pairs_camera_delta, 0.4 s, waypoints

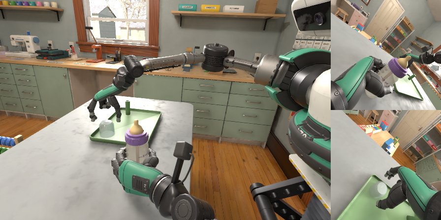R -221 31 664, -5 92 39, -100 -7 3, 76, tips 15 1 124, 23 93 126, 7 92 125, -9 41 65, -21 39 60. L -74 112 471, -9 -22 97, 100 2 10, 48, tips 16 -15 124, 21 -78 125, 4 -78 125, -13 -79 121, -27 -75 109. Base. Camera 1174, 5 -92 -39

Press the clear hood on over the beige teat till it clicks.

R: position x=+0 y=+31 z=+11 rotation rx=+0.0 ry=+0.6 rz=+0.2 grip=-1 thumb thumb_x=+0 thumb_y=+0 thumb_z=+0 index index_x=+1 index_y=+0 index_z=+0 middle middle_x=+0 middle_y=+1 middle_z=+0 ring ring_x=+0 ring_y=+0 ring_z=-1 little little_x=+1 little_y=+0 little_z=+0 | L: position x=+0 y=+0 z=+0 rotation rx=+0.0 ry=+0.0 rz=-0.1 grip=-14 thumb thumb_x=+1 thumb_y=-37 thumb_z=-10 index index_x=+0 index_y=+21 index_z=-5 middle middle_x=+0 middle_y=+12 middle_z=-2 ring ring_x=+0 ring_y=+6 ring_z=-1 little little_x=+1 little_y=+2 little_z=+0 | base forward=+0 left=+0 turn_left=+0.0
